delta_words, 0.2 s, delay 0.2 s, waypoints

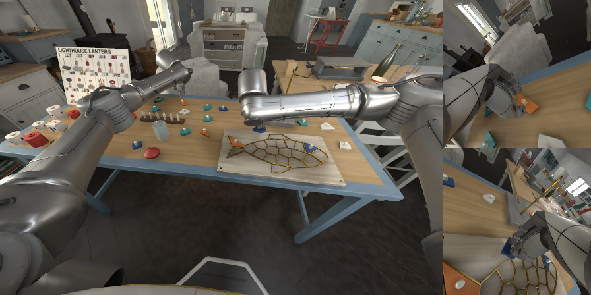R 160 370 491, 10 99 0, 63 -6 78, 1, tips 17 40 134, 26 58 136, 6 56 135, -12 47 61. L -228 392 809, -1 100 6, 17 6 -98, 35, tips 14 -25 134, 26 -76 136, 7 -76 136, -11 -43 71. Base. Head 7 45. Camera 442, 0 72 70, 100 0 0

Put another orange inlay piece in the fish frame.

R right 1 near 21 cw 13 tipright 2 close 1t501513496i498492497m500494497r500500500 L left 6 down 13 away 9 tipaway 0t500500500i500499499r500499499 B500499500
